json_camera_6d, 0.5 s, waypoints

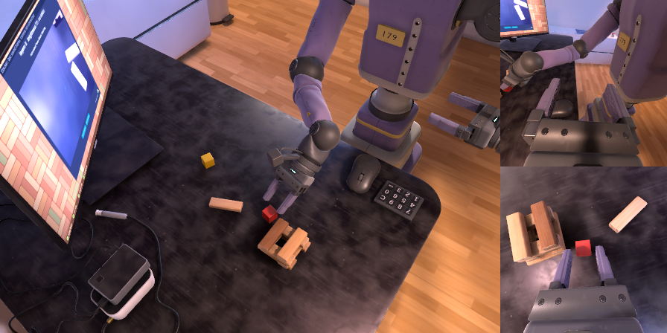R 55 77 799, -55 80 25, -63 -59 50, 35. L 370 -109 693, -70 -49 52, 71 -57 41, 68. Camera 1459, -5 -62 -78
{"right": {"position": [0.055, 0.077, 0.799], "rotation": [-0.549, -0.120, -0.827, -0.629, -0.593, 0.503], "gripper": 0.035}, "left": {"position": [0.370, -0.109, 0.693], "rotation": [-0.092, -0.659, -0.746, 0.711, -0.568, 0.415], "gripper": 0.068}}

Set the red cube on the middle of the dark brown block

{"right": {"position": [0.045, 0.099, 0.812], "rotation": [-0.549, -0.119, -0.827, -0.630, -0.592, 0.503], "gripper": 0.035}, "left": {"position": [0.370, -0.109, 0.693], "rotation": [-0.092, -0.660, -0.745, 0.711, -0.567, 0.415], "gripper": 0.068}}
